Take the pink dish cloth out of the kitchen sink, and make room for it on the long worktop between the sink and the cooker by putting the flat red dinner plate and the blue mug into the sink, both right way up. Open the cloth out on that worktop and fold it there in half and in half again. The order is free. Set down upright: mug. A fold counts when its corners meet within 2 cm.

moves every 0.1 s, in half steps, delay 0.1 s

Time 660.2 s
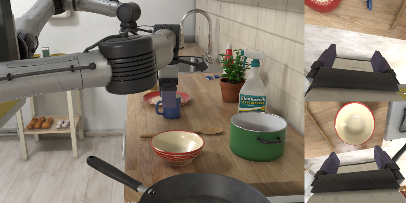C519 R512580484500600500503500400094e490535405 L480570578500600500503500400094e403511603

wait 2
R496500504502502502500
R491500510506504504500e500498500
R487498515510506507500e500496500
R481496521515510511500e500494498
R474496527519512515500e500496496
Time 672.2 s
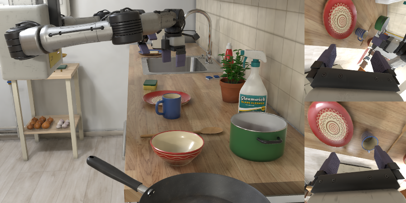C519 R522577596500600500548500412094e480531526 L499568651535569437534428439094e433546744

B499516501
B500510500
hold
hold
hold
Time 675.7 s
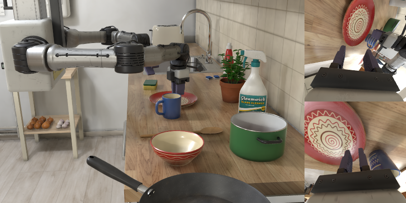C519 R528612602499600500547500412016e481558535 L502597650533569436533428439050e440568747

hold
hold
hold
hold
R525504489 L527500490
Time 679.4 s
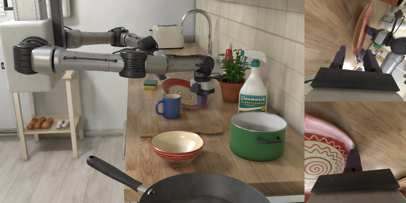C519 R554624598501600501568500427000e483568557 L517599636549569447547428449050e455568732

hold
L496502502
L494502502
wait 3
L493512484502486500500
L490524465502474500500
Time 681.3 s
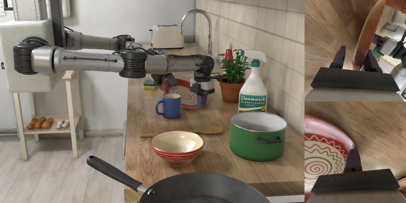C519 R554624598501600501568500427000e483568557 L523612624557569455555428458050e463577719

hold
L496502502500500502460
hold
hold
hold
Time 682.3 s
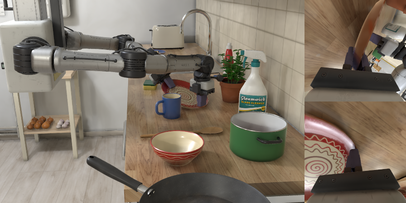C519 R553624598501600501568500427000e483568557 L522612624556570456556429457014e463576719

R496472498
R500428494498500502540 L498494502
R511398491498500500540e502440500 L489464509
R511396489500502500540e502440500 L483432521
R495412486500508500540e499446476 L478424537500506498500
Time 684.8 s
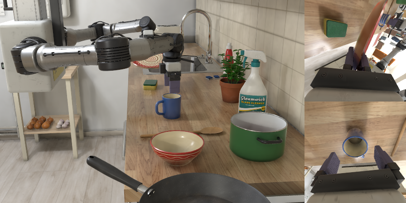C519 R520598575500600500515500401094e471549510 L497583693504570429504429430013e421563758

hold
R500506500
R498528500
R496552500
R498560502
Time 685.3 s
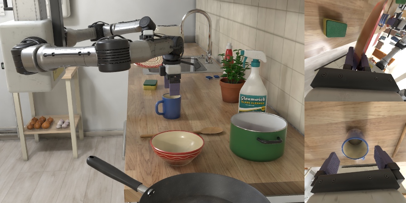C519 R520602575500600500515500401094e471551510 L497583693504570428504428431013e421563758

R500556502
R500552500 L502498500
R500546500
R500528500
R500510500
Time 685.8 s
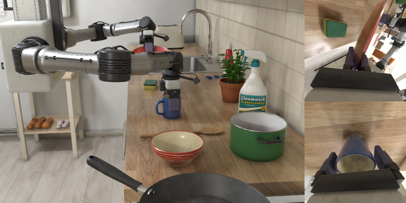C519 R519616575500600500515500401094e472559510 L497583693504570428504428431013e421563758

hold
R502500500500502500460
R502500500500502500460
R500498500500500500460
R500498500
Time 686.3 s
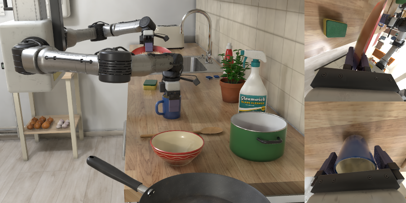C519 R519617575500600500514500401089e472559510 L497583693504570428504428431013e421563758

R500500500500500500460
R500500500500500500460
R500500500500500500490
R500500500500500500490
R500500500500500500490
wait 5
R500462500
R500422500e498456500
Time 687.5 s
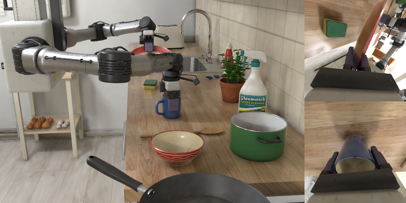C519 R519617575500600500514500401077e472559510 L497583693504570428504428431013e421563758

R502402498
R498404496
R493406490500510500500
R489416485500518500500
R493448490500512500500
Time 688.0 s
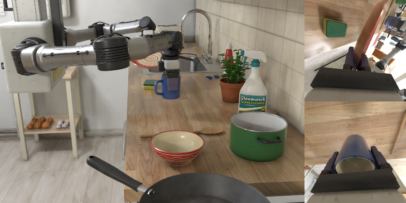C519 R518593574500600500511500401077e470548508 L497583693504570428504428431013e421563758

hold
hold
hold
R502498500
hold
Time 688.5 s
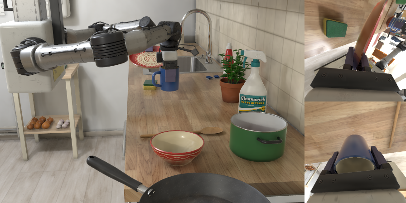C519 R517587573500600500506500400077e469545507 L497583693504570428504428430013e421563758

R502498500
hold
R502498500
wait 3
B500502500
B500507501
B500513502
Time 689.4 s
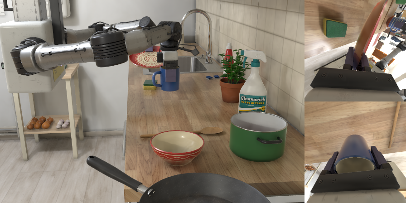C519 R517587573500600500506500400077e469545508 L497583693504570428504428431013e421563758

B500519502
B500525502
B499530503
B500534504
B501538504
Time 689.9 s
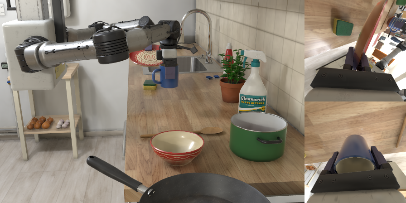C519 R517587585500600500507500400077e469545520 L496583705504570428504428431013e419563770

B500543504
B500548505
B500552506
B501555506
B502558506
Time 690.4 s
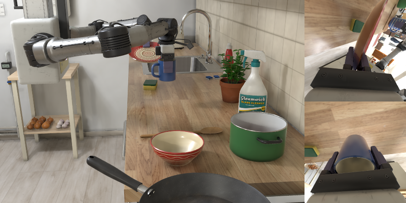C519 R516587613500600500508500400077e470545546 L492583732506570428506428431013e415563795

B501561506
B501564507
B503567507
B503569508
B503570508
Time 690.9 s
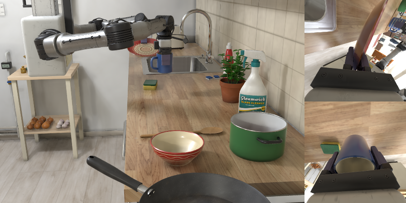C519 R515587651500600500511500401077e470545583 L488583770508570429508428431013e410563831

B504571508
B504572507
B505573507
B505573508
B505572508
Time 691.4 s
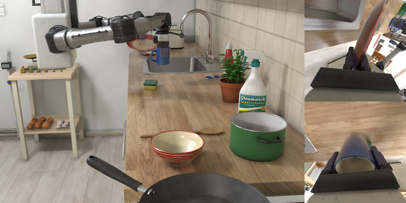C519 R514587695500600500514500401077e471545626 L484583813510570429509428431013e403563872

B506571508
B506570507
B506568507
B507566507
B507564507
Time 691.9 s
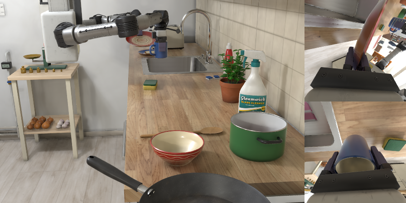C519 R513587739500600500517500401077e472545668 L479583856512570429512428431013e396563912

B507561507
B507558506
B506554506
B506550505
B506546505
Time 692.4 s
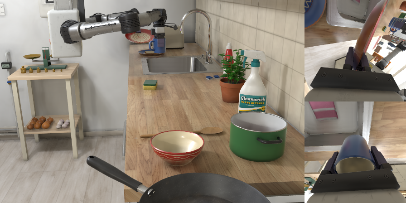C519 R512587776500600500519500402077e472545704 L475583892514570430513428432013e391563946

B506542504
B506538504
B504533504
B503528503
B504522502
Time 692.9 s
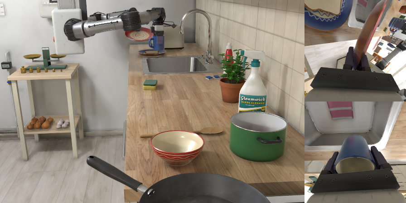C519 R511587801500600500521500402077e473545729 L472583917515570430514428432013e387563969

B503517502
B502512502
B501507501
hold
hold
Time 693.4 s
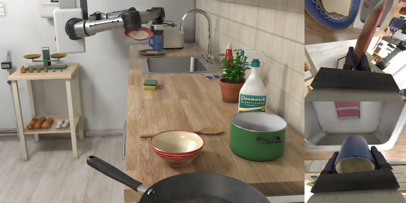C519 R510587811500600500522500402077e473545738 L471583926515570430515428432013e386563978

hold
hold
hold
R535512480500504500500
R569526458500508500500
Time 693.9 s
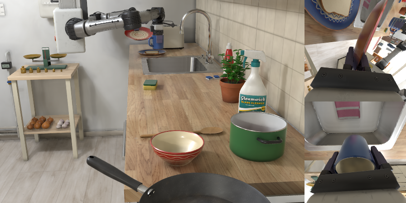C519 R510587811500600500522500402077e473545738 L471583926515570430515428432013e386563978

R581530451500510500500
R581530453500510500500
R581532453500510500500
R581532453500508498500
R577538452500510498500e511514525
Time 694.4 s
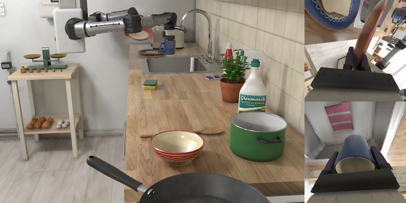C519 R531595798499600500513500401077e474551740 L471583926515570430515428432013e386563978

R573548456500510498500e510520529
R560560464498508498500
R548576473
R529588484500502500500
R514594493
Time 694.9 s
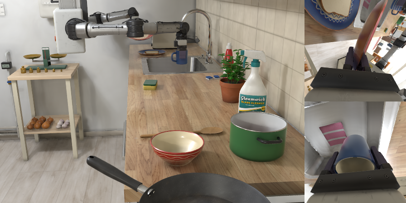C519 R548611787500600500506500400077e477559748 L471583926515570430515428432013e386564978

R506598496
R502598500e503548520
R502596502e499546524
R502594500e500550530
R500594500e496554532
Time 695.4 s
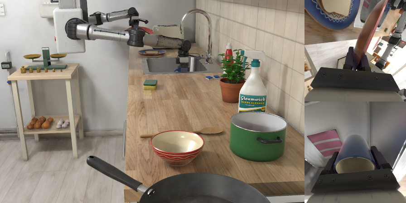C519 R550638786500600500505500400077e478573753 L471583926515570430515428432013e386563978

R500588500e496552538
R500568502
R502548502500500500517
R502524500
R502506500
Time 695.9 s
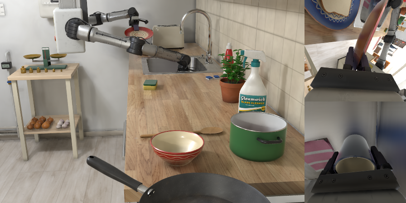C519 R550659787500600500506500400077e477586763 L471583926515570430515428432013e386563978

hold
hold
R500500500
hold
hold
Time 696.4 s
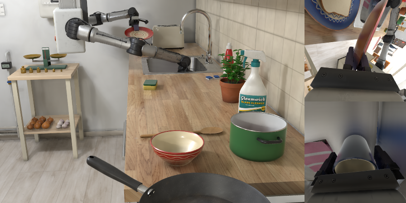C519 R550660787500600500506500400094e476587764 L471583926515570430515428432013e386563978

hold
R502458502
R500418504500500500460
R499408512500500498460
R492426530500500498460e506452474
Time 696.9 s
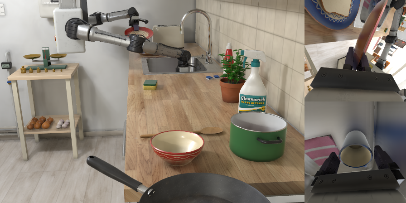C519 R550649787500600500505500400094e477582759 L471583926515570430515428432013e386563978

R482460561500500498460e504468500
R477490585500500498500e507488524
R474504595500500498500
R476504593500500496500
R476504593500500496500
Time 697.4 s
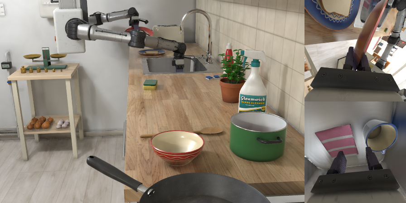C519 R545642807503600500505500400054e479575760 L471583926515570430515428432013e386564978

R476506593500500496500
R474512593500500496500
R477522587500500496500e497508558
R484546563
R494562540
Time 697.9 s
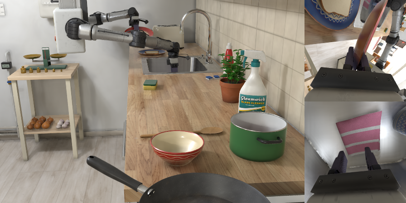C519 R538646831507600500505500400050e479577774 L471583926515570430515428432013e386563978

R497548518
R500518506
hold
hold
hold
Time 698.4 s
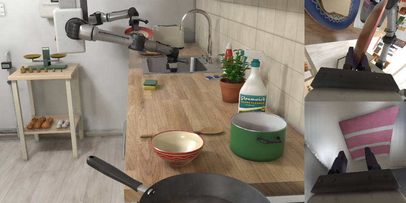C519 R538654834507600500505500400050e477583782 L471583926515570430515428432013e386563978

hold
hold
R500542504500496498500
R500582506500494498500
R496578506
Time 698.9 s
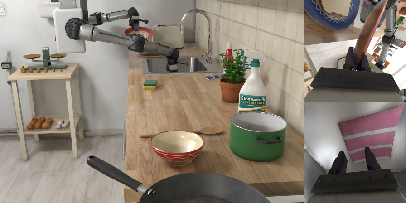C519 R538660835507600500507500400050e477585783 L471583926515570430515428432013e386563978

R498548504
R504522498500500500500
hold
R498508500500500500490
R496508500500500500490
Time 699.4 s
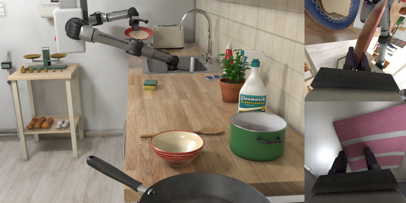C519 R538669835507600500508500400050e473592791 L471583926515570430515428432013e386563978

R498506500502500500490
R498506500502500500490
R496508500500500500495
hold
R498506502
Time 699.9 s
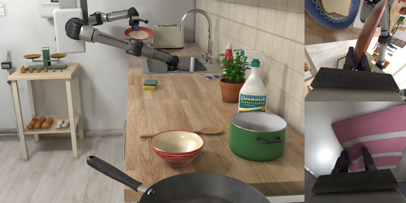C519 R538669835507600500508499400036e473593791 L471583926515570430515428432013e386563978

hold
R498506502502500500490
R498506500502500500490
R496506500502500498494
hold
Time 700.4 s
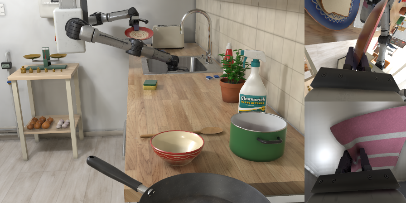C519 R538669835507600500508500400026e473593791 L471583926515570430515428432013e386563978

R498508500500500500500
hold
hold
hold
R496508500500500500490
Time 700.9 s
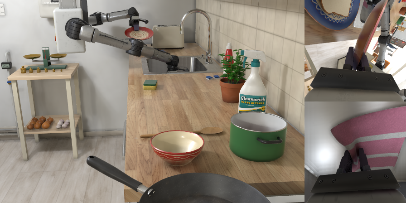C519 R538669835507600500508500400021e473592791 L471583926515570430515428432013e386563978

R496508500500500500490
R496508502500500500495
hold
R496508500
hold
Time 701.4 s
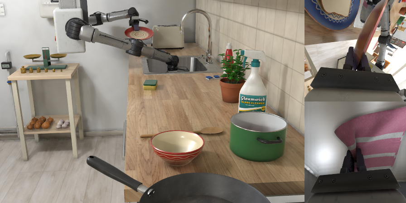C519 R538669835507600500508499400010e473592791 L471583926515570430515428432013e386563978

R496508500502500500495
hold
hold
hold
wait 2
R488472493e516472459
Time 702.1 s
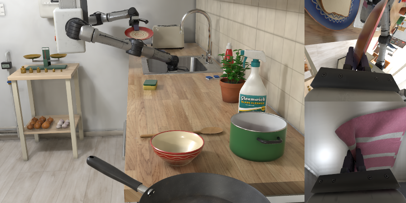C519 R538669835507600501508500400009e473592790 L471583926515570430515428432013e386563978

R477436487
R473412476
R471402476
R471400476e513432425
R472402472e508434432
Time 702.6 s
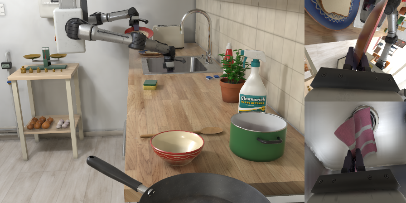C519 R531649831508600501508500400007e478580772 L471583926515570430515428432013e386563978

R474404464e502440434
R476404459e498444436
R476404459e492444435
R474406458e491448441
R476406459e487450445
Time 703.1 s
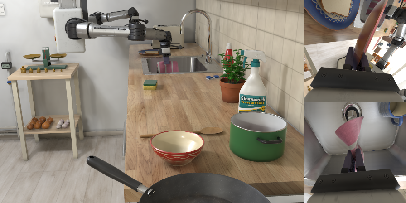C519 R525623821508600501508501400007e479564754 L471583926515570430515428432013e386563978

R476406459e485452449
R475404456e481450449
R475406456e481452455
R477408453 L516502473498502500500
R479412447 L536508436500504500500
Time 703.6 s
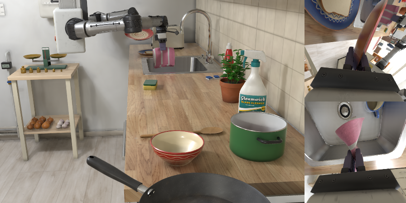C519 R518598809507600501508500400007e474550739 L471583925515570430515428432013e386563978

R484422433498500502500 L549512413500504500500
R489434421498500504500 L549512411500504500500
R493450413500500504500 L547512413500506500500e576502466
R496462406500502504500 L549512415498506498500e578500461
R500472400500502506500 L549510413498504498500
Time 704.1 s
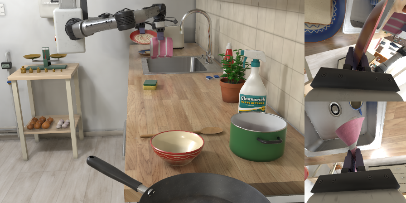C519 R514580788505600501507500400007e465543724 L484587902511571431512430430013e404565971

R502478398500502506500e461498448 L549512411500504500500
R502480402500502506500e461498452 L549512413500506500500
R502480406e464500458 L549510413500506498500
R502486432498502502500 L549512413
R502494468 L549512413500504500500
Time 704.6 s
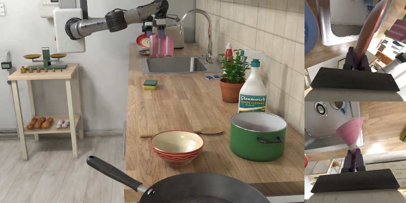C519 R514573762501600501506501400007e454543710 L498591877509573432509431428013e425566957

L549512415500506500500
L549510415498506500500
R500500500 L547516415498504500500e555504421
L547524415500504498500e553502415
L546540427502504498500
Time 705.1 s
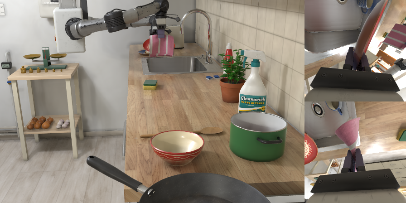C519 R514573759500600500505500400007e453543708 L511596853505574433506433426013e442567936

L542560440504504500500
L534580460504502500500
L527592476504500500500
L523600487506500500500e509544452
L519600491506500500500e507540454
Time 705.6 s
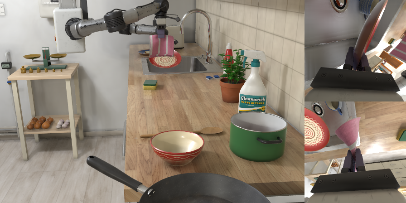C519 R514573759501600500505500400007e453543708 L521616840503578437504437422013e451575915

L518598493506500498500
L521598491506500498500
L516588493
L510572495500500500500
L506558500500500500500
